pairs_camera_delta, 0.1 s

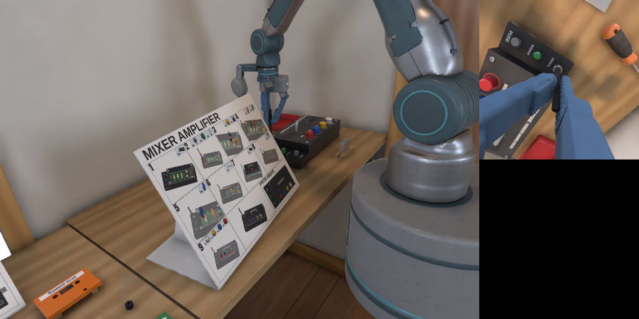R 98 -124 1048, 7 90 43, -93 -9 35, 6. Base. Camera 1282, -7 -90 -43

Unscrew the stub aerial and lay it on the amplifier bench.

position x=-2 y=+1 z=-2 rotation rx=-1.9 ry=-23.0 rz=-11.0 grip=-6 | base forward=+0 left=+0 turn_left=+0.0
